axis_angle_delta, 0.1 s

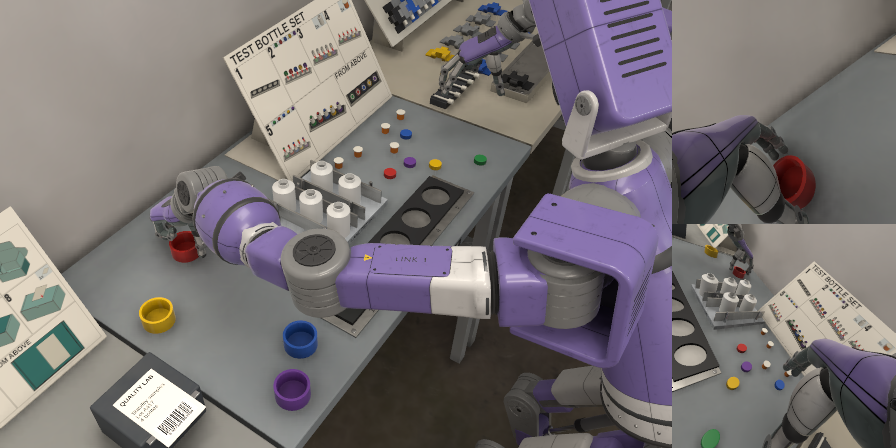R 448 -344 162, 0 0 -100, 87 50 0, 96, tips 15 -12 123, 24 105 124, 6 106 125, -10 40 66. L 737 256 31, 0 0 -100, -100 0 0, 74, tips 15 -2 125, 24 -91 126, 6 -91 125, -10 -40 66. Base. Camera -17 792 922, 42 -58 -70, -81 -58 -1

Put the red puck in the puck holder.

right position: 0.0 0.0 0.0; thumb: 0.0 0.0 0.0; index: 0.0 0.0 0.0; middle: -0.1 0.0 0.0; ring: 0.0 0.0 0.0
left position: 0.0 0.0 -0.6; rotation: -0.59 -0.77 0.24 0.1; gripper: 5.4; thumb: 0.0 -1.0 0.0; index: 0.0 1.1 0.0; middle: 0.0 1.2 0.0; ring: 0.0 0.0 0.0
base: 0.0 0.0 0.0
